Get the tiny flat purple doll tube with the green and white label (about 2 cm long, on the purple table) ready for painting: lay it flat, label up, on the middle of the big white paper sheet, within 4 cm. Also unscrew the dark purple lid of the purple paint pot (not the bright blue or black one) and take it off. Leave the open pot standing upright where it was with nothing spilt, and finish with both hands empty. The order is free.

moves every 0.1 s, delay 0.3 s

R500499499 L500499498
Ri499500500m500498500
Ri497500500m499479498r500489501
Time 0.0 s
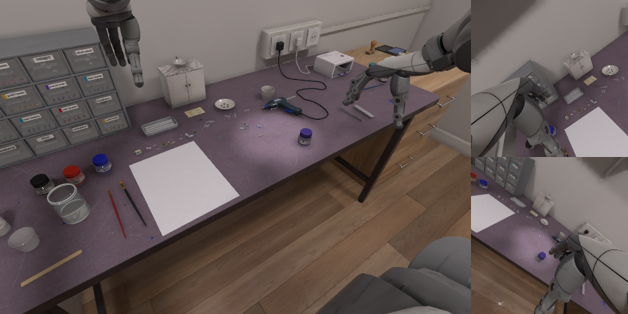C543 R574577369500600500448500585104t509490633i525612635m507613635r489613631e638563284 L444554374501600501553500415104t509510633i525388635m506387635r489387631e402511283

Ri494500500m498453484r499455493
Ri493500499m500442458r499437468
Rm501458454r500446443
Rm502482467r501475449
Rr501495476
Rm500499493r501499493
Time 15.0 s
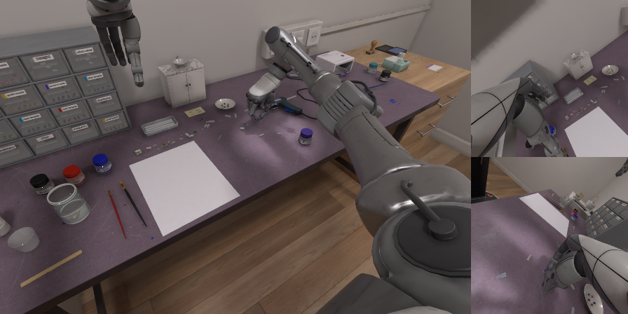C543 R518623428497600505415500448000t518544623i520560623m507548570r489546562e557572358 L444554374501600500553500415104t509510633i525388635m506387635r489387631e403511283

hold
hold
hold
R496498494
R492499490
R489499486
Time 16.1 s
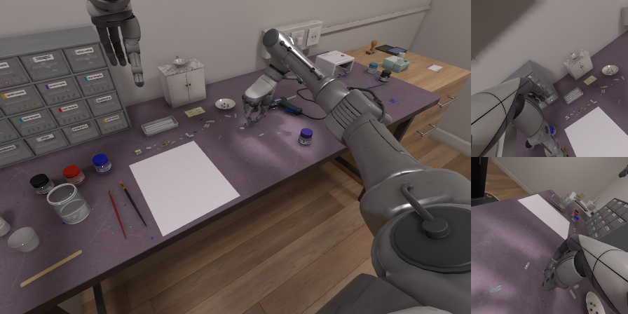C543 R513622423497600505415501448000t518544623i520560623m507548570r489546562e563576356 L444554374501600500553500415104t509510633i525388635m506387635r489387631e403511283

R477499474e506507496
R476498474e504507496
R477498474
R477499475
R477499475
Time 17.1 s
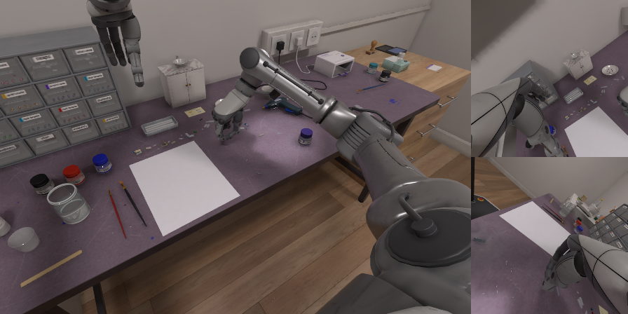C543 R490622399497600506415501448000t519545622i520558623m507548570r489546562e570587351 L444554374501600500553500415104t509510633i525388635m506387635r489387631e403511283

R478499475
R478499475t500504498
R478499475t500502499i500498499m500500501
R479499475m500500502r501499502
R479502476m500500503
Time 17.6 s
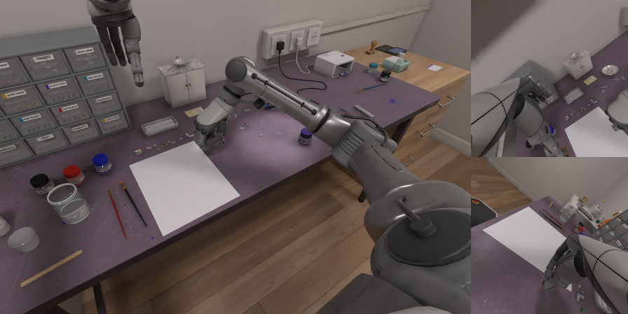C543 R479622387497600505415501448000t519546622i519558623m507548570r489546562e568590350 L444554374501600500553500415104t509510633i525388635m506387635r489387631e403511283

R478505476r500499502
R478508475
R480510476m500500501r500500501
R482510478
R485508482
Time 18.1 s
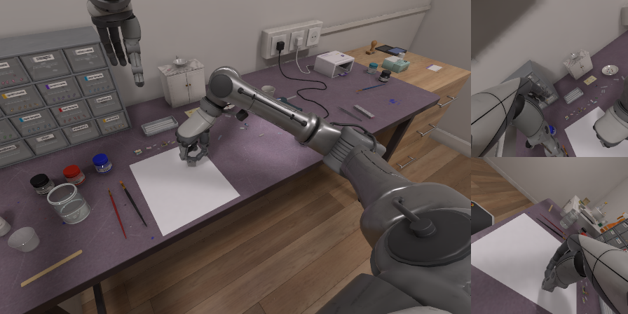C543 R467623375497600505415500448000t519546622i519559623m507548572r489545564e563594350 L444554374501600500553500415104t509510633i525388635m506387635r489387631e403511283

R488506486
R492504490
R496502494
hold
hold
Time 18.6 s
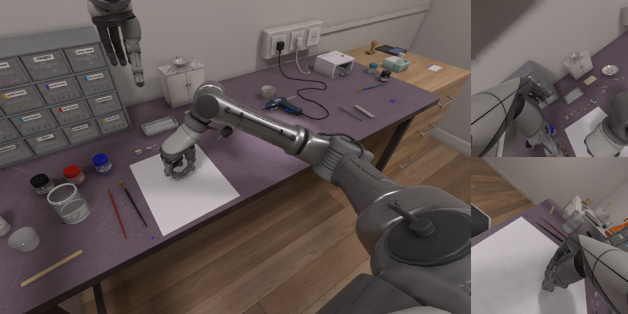C543 R459628366497600505415500448000t519546622i519559623m507547573r489545565e558599349 L444554374501600500553500415104t509510633i525388635m506387635r489387631e403511283

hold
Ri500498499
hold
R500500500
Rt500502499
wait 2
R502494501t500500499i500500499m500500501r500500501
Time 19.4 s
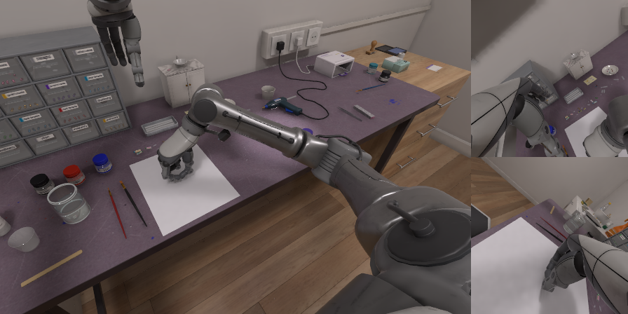C543 R458629365497600505415500448000t519546622i519559623m507547573r489545565e558600348 L444554374501600500553500415104t509510633i525388635m506387635r489387631e403511283

R505488503t499495500i500504500m500500502r500499503
R508482506t498489500i499509500m500501504r500499505
R511479509t498488501i499510501m499501504r500499505
R516479513i499507501m500500502
R519482516m500500502
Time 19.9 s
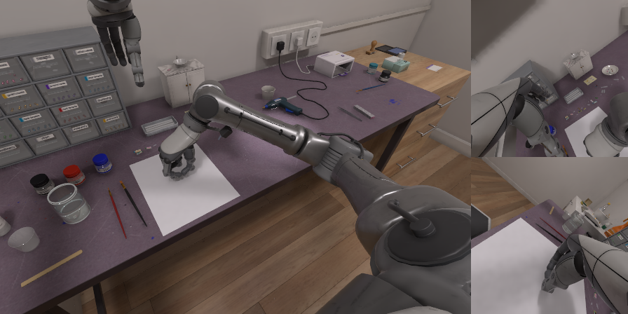C543 R459626366497600505415500448000t518543622i519561623m507547574r489544567e558599349 L444554374501600500553500415104t509510633i525388635m506387635r489387631e403511283

R522486518499500499500t500499500m500500502
R523489519
R525489521m500499501
R525490521499500499500m500499501
R526491521
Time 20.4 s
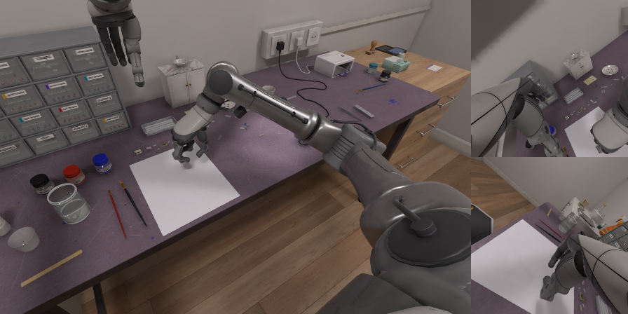C543 R469618374497600505415500448010t517533623i518570624m507548579r489543571e563593351 L444554374501600500553500415104t509510633i525388635m506387635r489387631e403511283

R526492522499500499500
R527493524499500499500
R528493525
R529494526499500499500
R530495527
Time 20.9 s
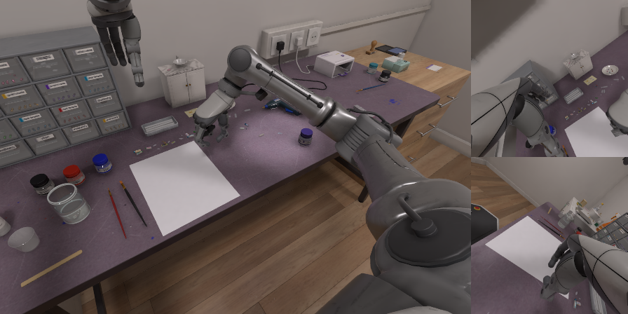C543 R482614385498600503415500448009t517533623i518570624m507547580r489543571e569587351 L444554374501600500553500415104t509510633i525388635m506387635r489387631e403511283

R531496528499500498500
R531496528
R528497526
R524497522500501499500
R519497516
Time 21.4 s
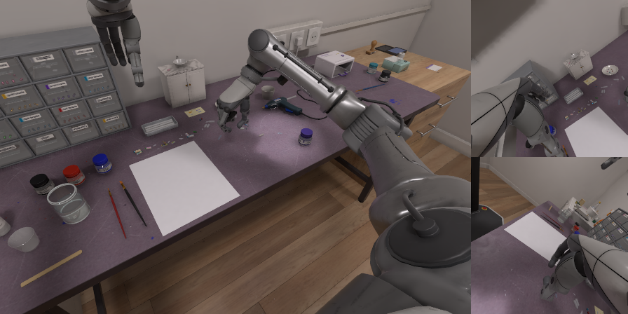C543 R497612400499600500415499447009t517533623i518570624m507547580r489543571e572581352 L444554374501600500553500415104t509510633i525388635m506387635r489387631e403511283

R514498511500500499500
R507498506
hold
hold
hold
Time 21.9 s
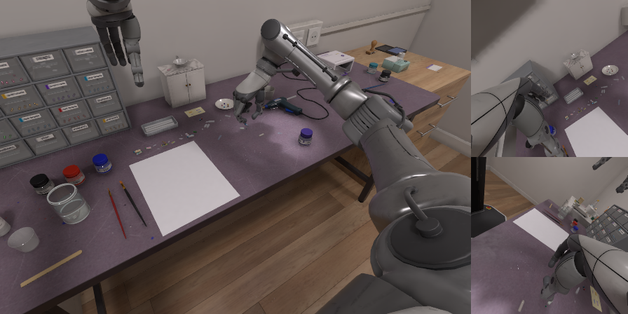C543 R508611409500600499415499448009t517533623i518570624m507547580r489543571e572577354 L444554374501600500553500415104t509510633i525388635m506387635r489387631e403511283

hold
R504496495500498500500
R508492492500496500500
R514488488500494500500
R518485485501491500500e516487497
R525483481500489500500e523478496
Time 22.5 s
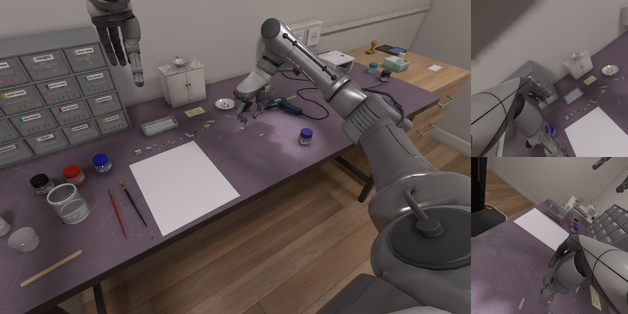C543 R508611409500600500415500447009t517533623i518570624m507547580r489543571e572577354 L444554374501600500553500415104t509510633i525388635m506387635r489387631e403511283

R529481479500487500500e526473494
R532482478499486500500e525472493
R533485477499486500500e524473492
R534489478499485499500e522478490
R535492478499484499500e521478489
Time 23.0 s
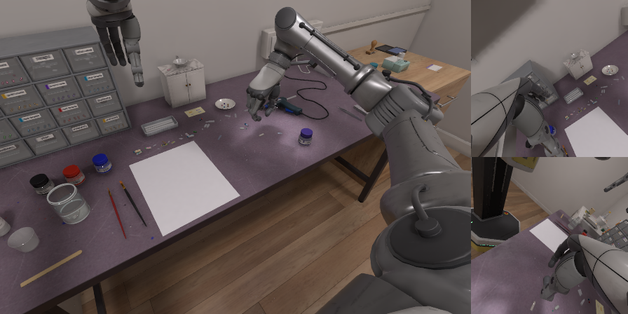C543 R519604402500600501425501434009t517533623i518570624m507547580r489543571e583569351 L444554374501600500553500415104t509510633i525388635m506387635r489387631e403511283

R536493479499484500500e519481489
R536493480499484500500e518481489
R537493481499484500500e517480487
R537494482499484499500e515483488
R538495482499484499500e515486487
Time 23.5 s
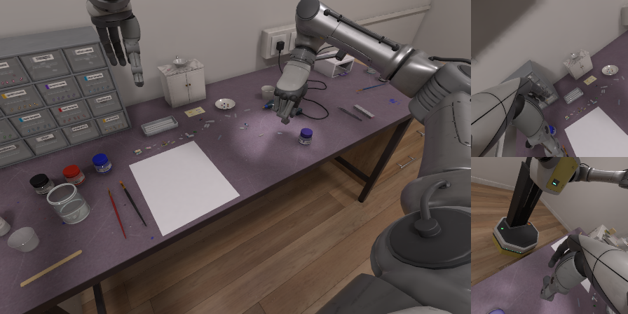C543 R537599391500600501445501416009t517533623i518570624m507547580r489543571e596556345 L444554374501600500553500415104t509510633i525388635m506387635r489387631e403511283

R538496483499484499500e514485487
R534497484499486500500e512484488
R529497487500488500500e510486489
R522498490500491499500e506491493
R516498492500493499500
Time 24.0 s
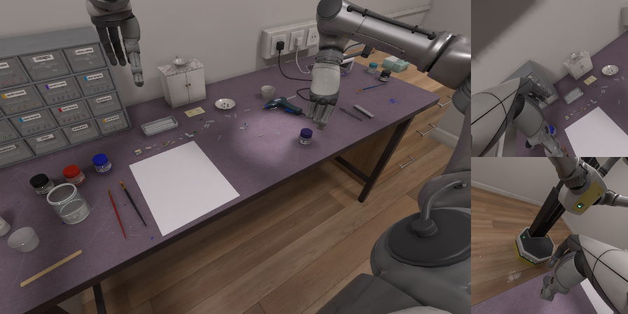C543 R556597382500600501471501404009t517533623i518570624m507547580r489543571e606546337 L444554374501600500553500415104t509510633i525388635m506387635r489387631e403511283

R509499495
hold
hold
hold
R502499495500502500500 L500499494500501500500
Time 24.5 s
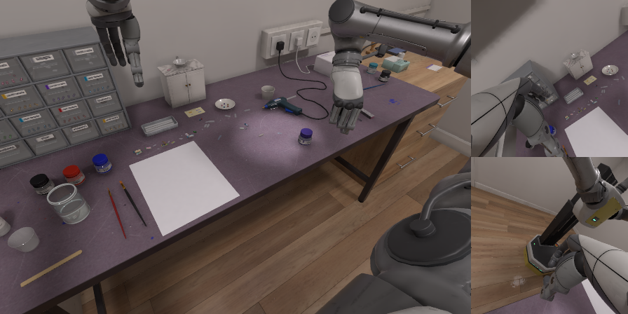C543 R566596378500600501485501401009t517533623i518570624m507547580r489543571e610540332 L444554374501600500553500415104t509510633i525388635m506387635r489387631e403511283

R505501490500504500500 L501498490500503500500
R508502485500507500500 L501497485500505500500
R510503481500510500500 L501497482500506500500
R514506478500513500500 L502498477500507500500
R516509475500515500500 L502498473500508500500
R516510474500515500500 L502498471500509500500
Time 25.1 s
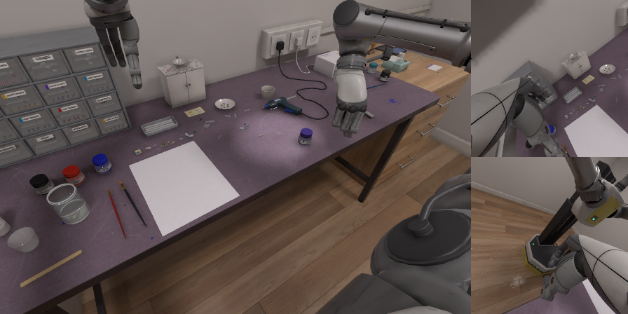C543 R568597375501600500480500402009t517533623i518570624m507547580r489543571e612537328 L444554371501600500550500413104t509510633i525388635m506387635r489387631e400511281

R515511475500515500500 L502497471500510499500
R514511477500516501500 L502497472499510499500
R513512479500516501500 L502497472499509500500
R511513481500516501500 L503498472499509500500
R509515483500515500500 L503497472500510500500
